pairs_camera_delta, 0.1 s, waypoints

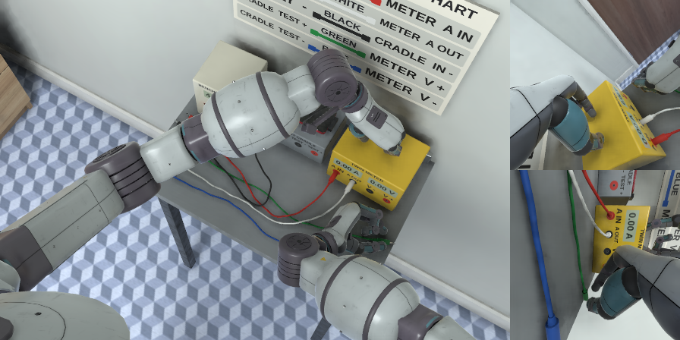R 280 151 1317, 84 34 43, 18 -92 36, 5, tips 21 40 153, 24 76 155, 9 55 93. L 264 -60 1287, 14 19 97, -87 -44 21, 20, tips 21 -31 152, 22 -88 154, 9 -54 91. Base. Camera 1290, 0 -42 -91

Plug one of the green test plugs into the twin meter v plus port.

R: position x=+0 y=+2 z=+6 rotation rx=-0.9 ry=+2.0 rz=-1.1 grip=-5 thumb thumb_x=+1 thumb_y=+6 thumb_z=-1 index index_x=+1 index_y=-5 index_z=-1 middle middle_x=+0 middle_y=+0 middle_z=-3 | L: position x=-1 y=+3 z=+12 rotation rx=-0.1 ry=-0.7 rz=+0.3 grip=+4 thumb thumb_x=+1 thumb_y=+4 thumb_z=+1 index index_x=+0 index_y=+1 index_z=+1 middle middle_x=+0 middle_y=+0 middle_z=+0 | base forward=+0 left=+0 turn_left=+0.0
